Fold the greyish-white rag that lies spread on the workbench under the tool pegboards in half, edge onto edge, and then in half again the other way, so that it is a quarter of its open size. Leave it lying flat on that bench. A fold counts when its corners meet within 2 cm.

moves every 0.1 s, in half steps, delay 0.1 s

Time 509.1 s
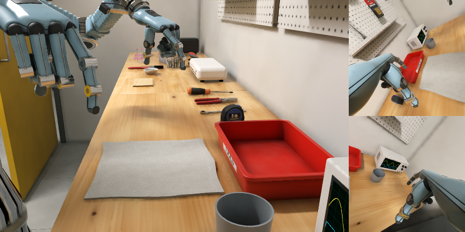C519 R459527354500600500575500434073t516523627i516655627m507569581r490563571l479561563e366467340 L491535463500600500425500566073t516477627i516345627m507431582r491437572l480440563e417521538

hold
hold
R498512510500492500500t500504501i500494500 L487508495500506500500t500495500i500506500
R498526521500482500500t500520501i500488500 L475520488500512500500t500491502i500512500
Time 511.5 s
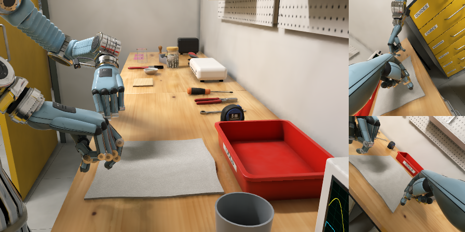C519 R459572388500600500595500533008t517565627i517609627m507570581r491563571l479561563e368488340 L450572446501600500484500599008t517435627i516390627m507430582r490437572l479440563e398534538

R500502500t499502500i499500500l501500500 L500502500t499497500i500499500m500501500r500499500l501500500
R500520500i500501500r500500501 L497518501501500503500t499497500
R501540503t499500500i500503500 L497538503t499499500i500497500
R501554503i500504500 L499552502t499501500i500497500
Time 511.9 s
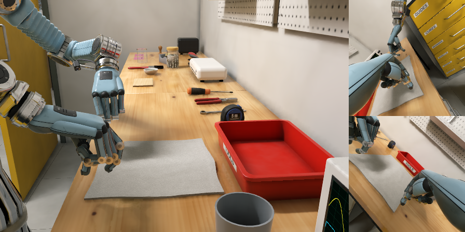C519 R459576388500600500595500532007t517566627i516610627m507569581r491563572l479561563e369492341 L450576446499600500484500599007t517434627i516389627m506431581r491437572l480440563e397536538

R501554503 L497554501
R500542500 L497540501
R498524499 L497524501
R498510499 L500512500e496508494
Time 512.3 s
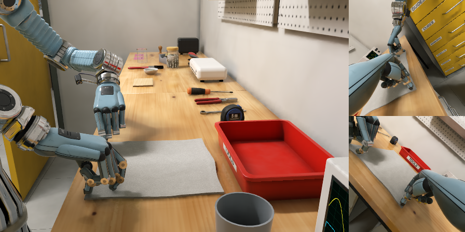C519 R459585388500600500595500532010t517565627i516613627m507569581r491563572l480561563e369500342 L449585446499600500484500599010t517435627i516387627m506431581r491437572l480440563e395538536

Le498506495
hold
hold
R500502500t498500499 L498502499
R500504500 L498508499
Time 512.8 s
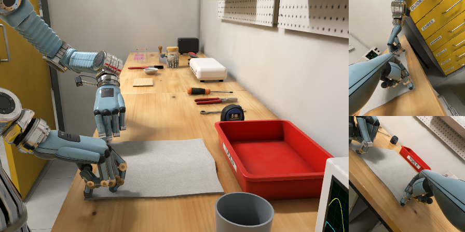C519 R459586388500600500595500532010t517565627i516613627m507569581r491563572l480561563e369501342 L449586446500600500484500599010t517435627i516387627m506431581r491437572l480440563e395539536

R500506500 L499512502t499500499
L499512502
Rt498499500
R500504500 L499510502
hold
Rt498499500 Li500500501
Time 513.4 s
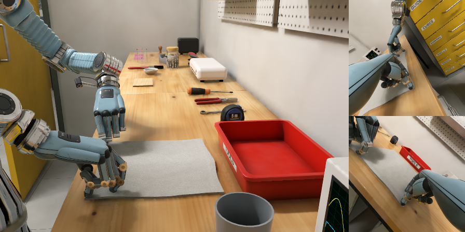C519 R459586389500600500595500532010t516565627i516613627m507569581r491563572l480561563e369501343 L449586446500600500484500599009t517434627i516387627m506431581r491437572l480440563e394539535

hold
Rt499505502i500495501 Lt499496502i500505501
L499508502t500495500
Ri500495500 L499506502t500495501
R500508500t499505498i500495500 Lt499499500i500505500
Rt499514496i500495500 Li500505500
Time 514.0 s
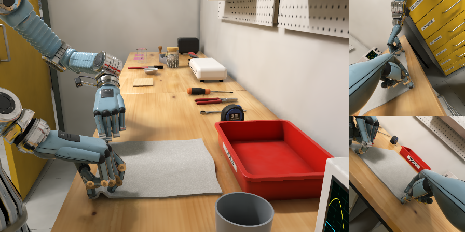C519 R459586389500600500595500532001t517571628i516609627m506568582r491563572l480561563e369501343 L449586446500600500484500599003t517431628i516391627m506431582r491437572l480440563e394539536

R499506497i500495500 Li500505500
R499504497t499503499i501495500 L500506500i500505500
Rt499500500i501495500
Rt498503499 Li501505500
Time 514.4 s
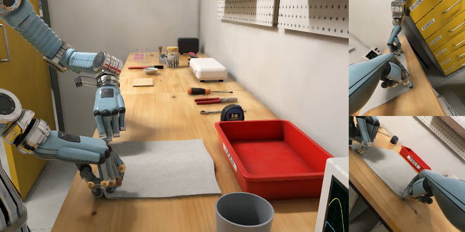C519 R459586388500600500595500532000t518580626i517606627m507568582r491563572l480561563e369501342 L449586446500600500484500599001t517431628i516393627m506432582r491437572l480440563e395539536

R500506500t498504499i500495500 L499506502i501505500
Ri499500500
Rt498504499 Li500505500
Rt498504498 Lt500486496i501508498m501499498r500500498l501500498
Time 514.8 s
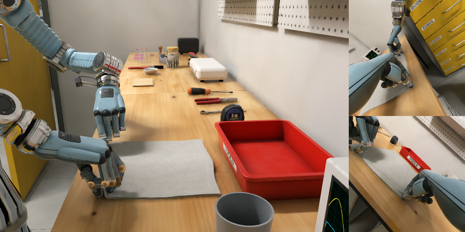C519 R459586389500600500595500532000t518582626i516605627m507569582r491563572l480561563e369501343 L449586446500600500484500599000t517430628i517395627m506433582r491437572l480440563e395539536

R499504497t498503499 Lt500478493i502517495m501500496r500501496l501500496
Lt501474490i504524492m501501496
L499506502m501501496r500500496l501500496
Lm500501496r500500496l501500496
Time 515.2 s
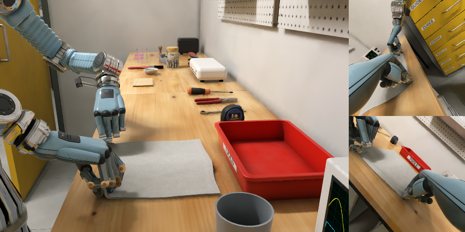C519 R459586389500600500595500532000t518583625i516606627m507569582r491563572l480561563e369501342 L449586446500600500484500599000t519418625i517400626m507432581r491438568l480440559e394539535

L499506502r500500496
Lt499482492i504521494m500501496r499500496l501500497
Rt498499500 L499508502m501501496r499500496l500500497
Rt498505498i501491498m500499498r500500498l500500498 Lr499500496l500500497
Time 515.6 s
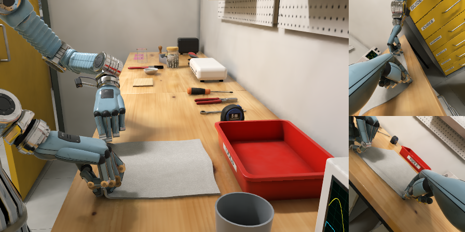C519 R459586389500600500595500533000t518583625i516606627m507569582r491563572l480561563e369501342 L449586446500600500484500599000t519417625i518400626m507431580r491438563l479439555e394539535

Rt499512495i503482496m500499496r500500496l501500496 Li503522493m501501496l500500497
Rt500519491i505475492 Lr500499497l500499497
R499502497i504477493m501499496r500500496l501500496 L497506501m500501496
Rt500518491i503477493m501499496r499500496l501500497 Lt499482491r500498498l500499498
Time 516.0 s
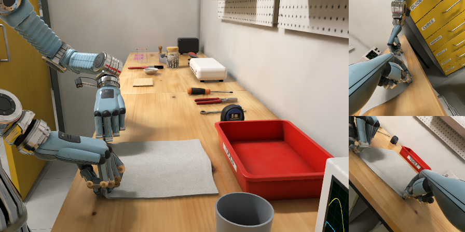C519 R459586389500600500595500532000t520585625i519602626m507570580r491562567l480561559e369501342 L450586446500600500484500599000t519417625i523401626m507430579r491438559l478438552e394539535

Rr499500496l501500497 Lr499498499
Rr499500496l501500497 Li498521493m501501496
Ri504478493r500500496l500500497 Lr499498499
Rm501499496r500500496l500500497
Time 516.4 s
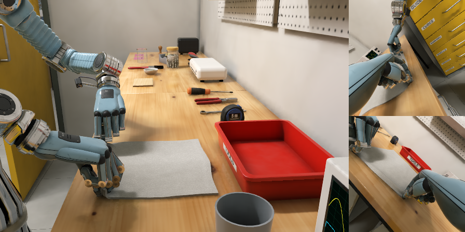C519 R459586389500600500595500533000t519584625i517602626m507569580r491562563l479561555e369501342 L449586446500600500484500599000t520416625i528403626m507430578r490436558l478438551e394540535

Rl500500497 Li493518494
R501496496r499501497l500501497 L497500501
R501474496 L499476502502502501500
R499448497r499502499l500501498 L501450503t502483492i499522492
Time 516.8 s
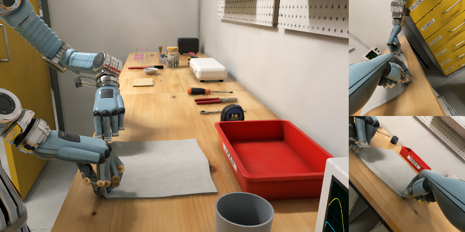C519 R459584389500600500595500532000t519584625i517602626m507569581r490562559l478562552e369500342 L449584446499600500485500599000t516416624i520401627m506430578r490435557l478438551e395539536

R498422499r500502499 L499424502
R496408499 L496410500
R496404499r500502499 L494404500m501501496
R494404498 L494404500
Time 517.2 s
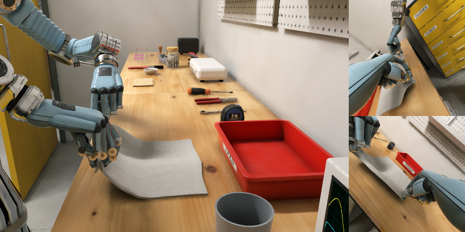C519 R458566389500600500595500532000t519584625i517601626m507569581r491564558l478562551e368484339 L449566446500600501485499599000t518415625i526402627m506429578r490435557l478438551e400532540

R494402498 L494404500i495520492
R493402497 L492404499
R494402498 L492404499m501501496e537468504
R494402500 L493406497i496521492
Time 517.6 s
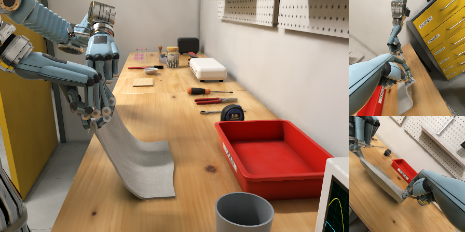C519 R457545388500600500595500532000t519584625i517601626m507569581r491565557l478562551e365463341 L447545446500600501485499599000t517415625i525402627m506429578r490435557l478438551e407524542

R492402499 L494406498
R492404499 L494408500
R494418500e480412539 L494420500t503482491
R496434499e478456513 L496438500
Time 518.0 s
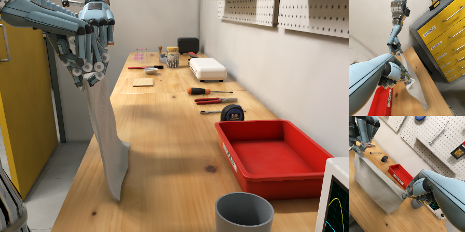C519 R456525388500600500595500532000t519584625i517602626m507569581r491565557l478562551e361442348 L446525446500600501485499599000t516416625i518401627m506429578r490435557l478438551e416515542

R496454499e479488494 L496454499
R496470499e485500490 L497470497
R498484499e491500494 L498486499m501501496
Re498500499
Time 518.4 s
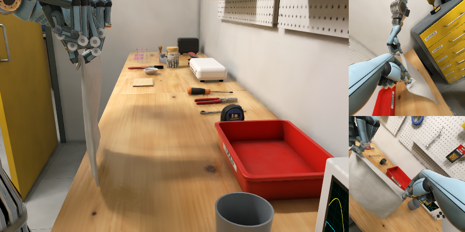C519 R455518388500600500595500532000t519584625i517602626m507569581r491565557l478562551e358441347 L446518445499600501485499599000t516417625i518402627m506430578r490435557l478438551e419511541

hold
L500500500
R501500498 L500500500
R515512500502502494500 L514510501
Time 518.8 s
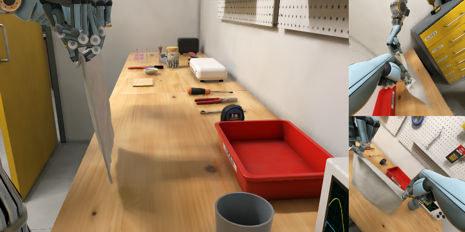C519 R455518388500600500595500532000t519584625i517602626m507569581r491565557l478562551e358441347 L446518445499600501485499599000t516417625i518402627m506430578r490435557l478438551e419511541

R532526502504502491500 L535524505
R552538506505500487500 L558534506499500497500
R571540505507500481500 L575538506
R583534503507500477500 L584532506
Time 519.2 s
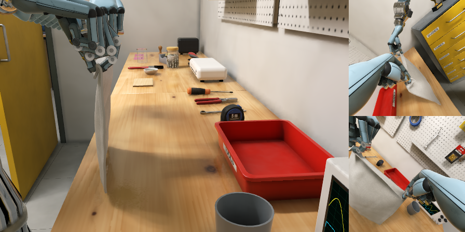C519 R466525390509599504594490532000t519584625i517602626m507569581r491565557l478562551e366451346 L457525446500600500485500599000t516417625i518402627m506430578r490435557l478438551e420513540

R585526502507500477500 L590526508
R585528504507500477500 L589528510
R579538506506502479500 L582538509
R570554502508502480500 L573552506
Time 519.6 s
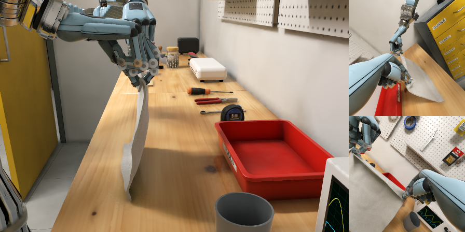C519 R485532391524597508592475531000t519585625i517602626m507569581r491565557l478562551e375473346 L476532448499600500486500599000t516417625i518402627m506430578r490435557l478438551e427513535

R562564501508502480500 L565564504
R553566502505502483500 L556566505
R547562501504502484500 L550560505
R540550501503500486500 L542550504
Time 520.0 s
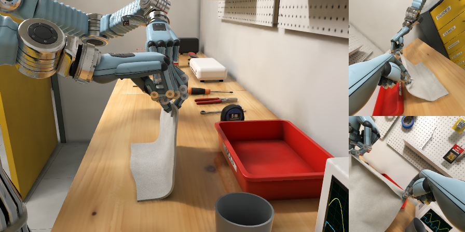C519 R498546392535593512588463530000t519585625i517602627m507569580r491565557l478562551e381495353 L489546449499600500485500599000t516417625i518402627m506430578r490435557l478438551e430518530

R532542500504500489500 L533540503
R520524499503502493500 L519524501
hold
hold
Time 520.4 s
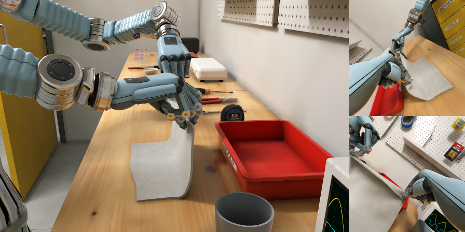C519 R502552392540591514586458529000t519585625i517602627m507569580r491565557l478562551e384502359 L493552449500600500485500599000t516417625i518402627m506430578r490435557l478438551e432521527

R498498499
hold
hold
hold
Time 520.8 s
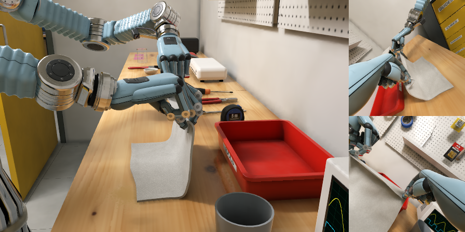C519 R502552392540591514586458529000t519585625i517602627m507569580r491565557l478562551e384503359 L493551449500600500485500599000t516417625i518402627m506430578r490435557l478438551e431521527

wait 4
R514512503 L519510506
R529524507 L539520509
R538534509499502502500 L551532512
R531536508498502506500 L543538511
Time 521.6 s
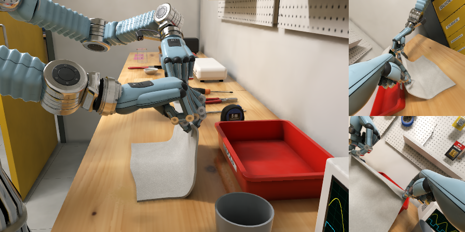C519 R507555393540591514586458529000t519585625i517602627m507569580r491565557l478562551e389503368 L499555450500600500485500599000t516417625i518402627m506430578r490435557l478438551e435521523

R495536502492502514500 L497542503500500500500
R457538496490502526500 L453546494
R438546488487502533500 L432550488
R438552488488500536500 L432552488
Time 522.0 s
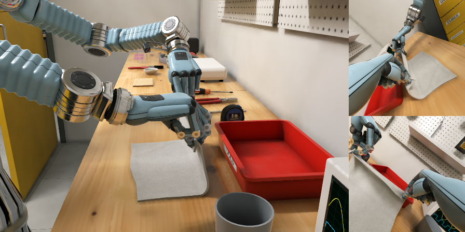C519 R503565393526596509591472530000t519585625i517602626m507569580r491565557l478562551e391497369 L496564450500600500485500599000t516417625i518402627m506430578r490435557l478438551e429527524

R447550492489500532500 L444550490
R456542491490500526500 L455544493
R465532490493500519500 L464534494
R474522494494502515500 L474524496
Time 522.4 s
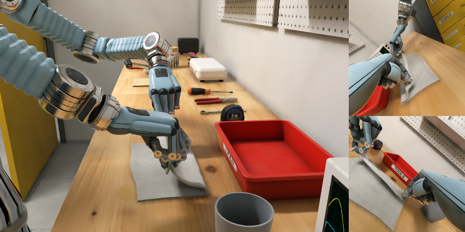C519 R491575391506600501595494531000t519584625i517601626m507569581r491565557l478562551e393489371 L485575448500600500485500599000t516417625i518402627m506430578r490435557l478438551e421532528

R486512499 L486512497
R496504500499500504500
hold
hold
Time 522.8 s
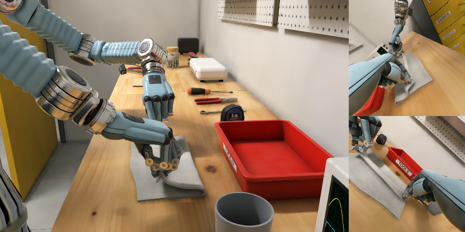C519 R489578390501600500595499531000t519584625i517601626m507569581r491565557l478562551e394488374 L482577448500600500485500599000t516417625i518402627m506430578r490435557l478438551e420533528

Rt499516492m501499497 Lt502482492m501501497
Rt499509496i502486496r499500502l501500502 Lt501490496i502513495m501501498r500500502l501500502
Rt498492502i500501500m501500499r500499505l501499504 Lt500507501i499497499m501501501r500501509l502501507
Rt498483502i499512501m500501501r500498511l502498509 Lt500516502i498485501m501501504r500500509l501500507
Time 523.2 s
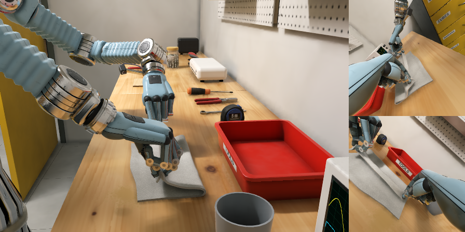C519 R489577390501600500595500531000t519584625i517601626m507568581r490565558l478562552e394488374 L482577448500600500485500599000t517417625i518401627m506430577r490435558l478438552e420533528

Rt497483502i499515501r500499507l501499506 Lt500516502i498483501r500501511l501501509
Rt497485501i499514501 Lt498515501i498485501
Rt498491500i499505500r500500503l501500502 Lt498511501i499495500l501501504
Rt499493501r500500503l501500502 Lt499505501r500500502
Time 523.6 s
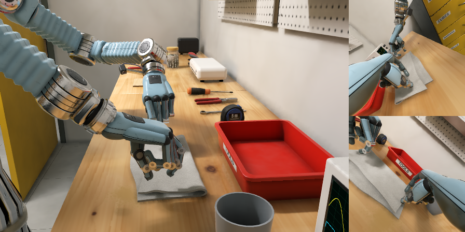C519 R489577390501600500595500530009t517566627i516616628m507569582r490563567l479561559e394488374 L482577448500600500485500599010t517433627i516384628m507431581r490437570l479439562e420533528

Rt500499499i500498500l501500502 Ll501500501
Rr500500503l501500502 Lt501495498i501501500m500501500
Rl501500502 Lt500497498
Li500501500
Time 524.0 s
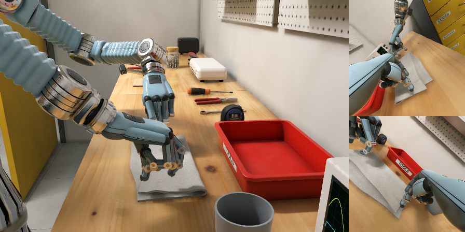C519 R489577390501600500595500530014t517562628i516615628m506570582r491563570l479560562e394488374 L482577448500600500485500599014t517438628i516384628m507430582r490437572l479440563e420533528

hold
hold
L501498498
R498496499 L506486485
R497496501500498500500 L513472467
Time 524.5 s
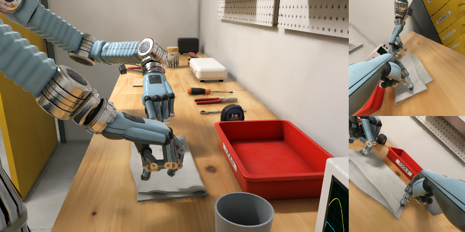C519 R489577390501600500595500531013t517563627i516615628m506570582r491563572l480560563e394487373 L483577447500600500485500599013t517437627i516385628m507430582r490437572l479440563e421533527

R497494501498496499500 L522468446499494504500
R497492501498492499500 L528476429497488507500
R496490500496490499500 L534488421496484509500
R495490502496488499500 L535496417494480510500
